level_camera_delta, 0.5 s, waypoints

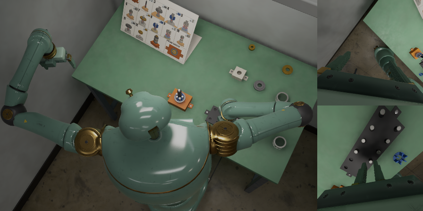R 177 1638 485, 0 100 0, 34 0 -94, 20. L -539 1298 657, 0 100 0, 100 0 0, 110. Base. Camera 2548, -9 94 34, 100 9 0

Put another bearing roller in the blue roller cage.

R503520500500500500500 L500500500 B500500500
